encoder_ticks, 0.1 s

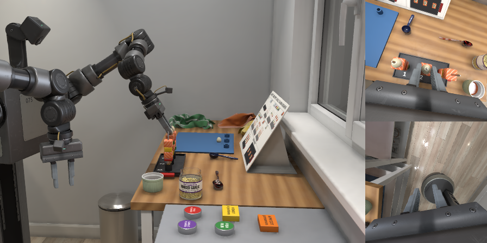R joints 125 41 -115 134 -72 18 45, 400 -268 102, 0 0 -100, -71 -71 0, 32. L joints 129 27 -119 124 -72 -8 17, 546 234 155, 51 13 -85, 24 -97 0, 24. Torso joints 656. Base. Camera 1056 -1172 511, -30 93 -21, 95 31 0
3471,2518,744,3577,1233,2255,2565,32,3514,2353,691,3459,1228,1960,2236,24,656,0,0,2048

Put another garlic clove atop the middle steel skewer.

3471,2518,744,3577,1233,2255,2565,32,3514,2353,691,3458,1228,1960,2235,34,656,0,0,2048
